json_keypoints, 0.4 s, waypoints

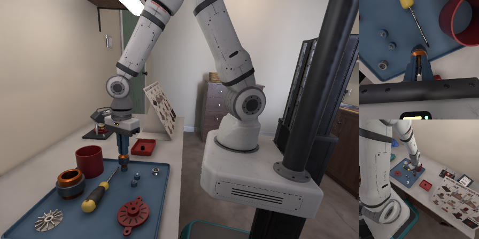R 448 144 866, 0 0 -100, 98 -22 0, 8. Base. Camera 156 613 1164, 19 -93 -31, -97 -22 6
{"arm": {"points": [447.6, 144.0, 986.3, 434.5, 146.8, 866.2, 461.5, 140.7, 866.3]}, "base": [0.0, 0.0, 0.000]}

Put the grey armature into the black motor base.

{"arm": {"points": [448.2, 144.2, 991.6, 438.2, 146.2, 871.6, 457.7, 141.5, 871.6]}, "base": [0.2, 0.0, 0.000]}
